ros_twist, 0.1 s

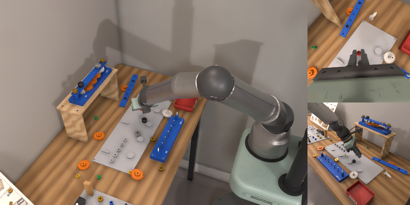R 589 -10 66, 39 -46 -79, -77 -64 -1, 13. Camera 122 903 1025, 30 -67 -67, -92 -39 -2

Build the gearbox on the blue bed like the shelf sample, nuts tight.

twist: {linear: {x: -0.232, y: 0.016, z: 0.041}, angular: {x: -0.04, y: 0.03, z: -0.95}}
gripper: {position: 0.000}
